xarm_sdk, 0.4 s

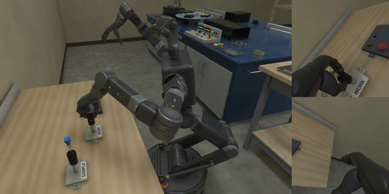R 450 -221 1154, 0 0 -100, 100 0 0, 96, tips 15 -12 123, 21 106 124, 4 106 125, -13 107 122, -28 104 102. L 455 352 976, 0 0 -100, -100 6 0, 27, tips 15 -26 124, 23 -69 125, 6 -68 125, -10 -42 56, -22 -42 51. Camera 147 1084 1525, 6 -85 -52, -100 -6 -1
right.set_servo_cartesian([450.0, -220.9, 1153.7, -179.8, 0.1, 90.0])
right.set_gripper_position(850)
right.move_thumb(14.9, -12.0, 123.1)
right.move_index(21.1, 105.7, 124.2)
right.move_middle(3.9, 106.2, 125.3)
right.move_ring(-12.5, 106.7, 121.6)
right.move_little(-28.2, 104.4, 102.2)
left.set_servo_cartesian([455.2, 351.7, 976.0, 180.0, -0.1, -93.7])
left.set_gripper_position(240)
left.move_thumb(14.9, -26.3, 124.3)
left.move_index(23.1, -68.9, 124.9)
left.move_middle(6.2, -67.9, 124.6)
left.move_ring(-9.7, -41.6, 56.5)
left.move_little(-21.9, -41.9, 51.2)

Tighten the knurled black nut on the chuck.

right.set_servo_cartesian([450.6, -221.3, 1153.5, -179.9, 0.1, 90.0])
left.set_servo_cartesian([455.6, 351.6, 975.5, 180.1, -0.1, -141.5])
left.set_gripper_position(107)
left.move_thumb(15.6, -38.1, 121.8)
left.move_index(23.4, -64.4, 123.8)
left.move_middle(6.2, -63.8, 123.4)
left.move_ring(-9.8, -42.5, 56.0)
left.move_little(-21.3, -41.0, 51.9)
